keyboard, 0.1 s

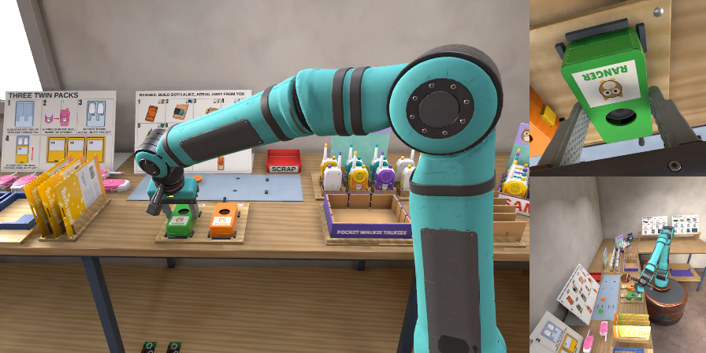R -225 483 780, 2 92 38, -100 0 4, 57. Base. Camera 523, -1 43 90, 100 2 0

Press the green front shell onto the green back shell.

> r1 x9
